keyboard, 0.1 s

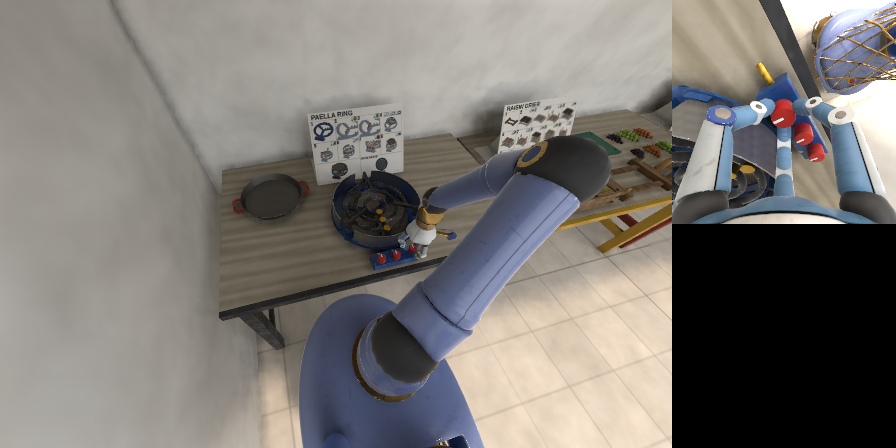R 269 742 437, 0 100 0, -71 0 -70, 24, tips 0 -20 145, 17 10 146, -17 10 146. Base. Camera 809, 0 81 59, 100 0 0

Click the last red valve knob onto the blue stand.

> a1 f1 l2 x15
